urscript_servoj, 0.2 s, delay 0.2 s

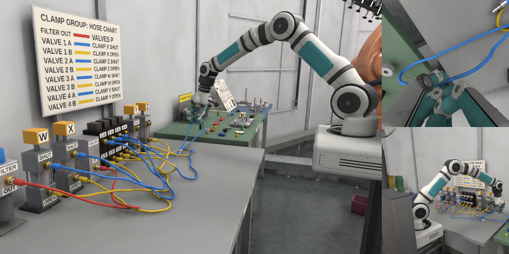R joints 20 39 80 6 48 -39, 712 -213 119, 25 0 -97, 93 27 24, 16, tips 0 -10 149, -20 6 93, 17 23 147, -6 8 148, 12 4 124. Torso joints 670. Base. Camera 160 1069 393, 40 -89 -22, -91 -41 1
servoj([0.3463, 0.6826, 1.3966, 0.1102, 0.8291, -0.6883])
rq_move(229)
set_thumb([0.000, -0.010, 0.149])
set_index([-0.020, 0.006, 0.093])
set_middle([0.017, 0.023, 0.147])
set_ring([-0.006, 0.008, 0.148])
set_little([0.012, 0.004, 0.124])
set_torso([0.670])
set_base([0.000, 0.000, 0.0000])

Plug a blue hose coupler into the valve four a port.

servoj([0.3452, 0.6828, 1.3967, 0.1082, 0.8280, -0.6863])
rq_move(253)
set_thumb([0.000, -0.005, 0.146])
set_ring([-0.004, 0.004, 0.146])
set_little([0.013, 0.005, 0.122])
